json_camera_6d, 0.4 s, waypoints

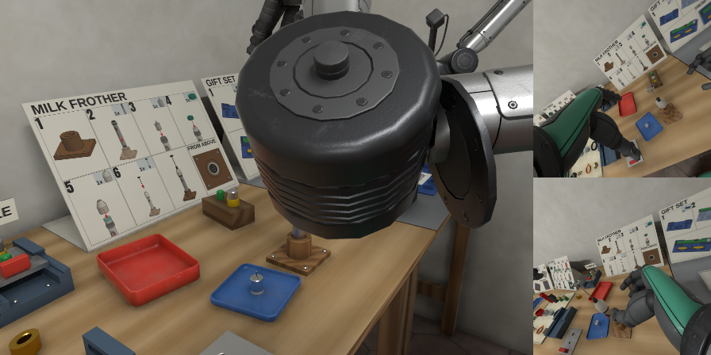R 142 -111 715, -62 66 -43, -71 -24 66, 25, tips 15 19 124, 15 74 125, 6 44 75, -10 40 66, -22 39 60. L 54 -143 512, 2 94 34, 81 18 -56, 96, tips 15 12 123, 21 -106 124, 4 -106 125, -13 -107 122, -28 -104 102. Base. Camera 383, -2 -94 -34
{"right": {"position": [0.142, -0.111, 0.715], "rotation": [-0.331, -0.715, -0.616, -0.710, -0.241, 0.662], "gripper": 0.025, "thumb": [0.015, 0.019, 0.124], "index": [0.015, 0.074, 0.125], "middle": [0.006, 0.044, 0.075], "ring": [-0.010, 0.040, 0.066], "little": [-0.022, 0.039, 0.060]}, "left": {"position": [0.054, -0.143, 0.512], "rotation": [0.592, -0.286, 0.754, 0.806, 0.183, -0.563], "gripper": 0.096, "thumb": [0.015, 0.012, 0.123], "index": [0.021, -0.106, 0.124], "middle": [0.004, -0.106, 0.125], "ring": [-0.013, -0.107, 0.122], "little": [-0.028, -0.104, 0.102]}, "base": [0.000, 0.000, 0.000]}

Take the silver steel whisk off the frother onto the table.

{"right": {"position": [0.114, -0.089, 0.696], "rotation": [-0.229, -0.827, -0.513, -0.694, -0.231, 0.682], "gripper": 0.025, "thumb": [0.015, 0.019, 0.124], "index": [0.016, 0.074, 0.125], "middle": [0.007, 0.044, 0.074], "ring": [-0.011, 0.040, 0.066], "little": [-0.021, 0.040, 0.059]}, "left": {"position": [0.054, -0.143, 0.512], "rotation": [0.592, -0.286, 0.754, 0.806, 0.183, -0.563], "gripper": 0.096, "thumb": [0.015, 0.012, 0.123], "index": [0.021, -0.106, 0.124], "middle": [0.004, -0.106, 0.125], "ring": [-0.013, -0.107, 0.122], "little": [-0.028, -0.104, 0.102]}, "base": [0.000, 0.000, 0.000]}
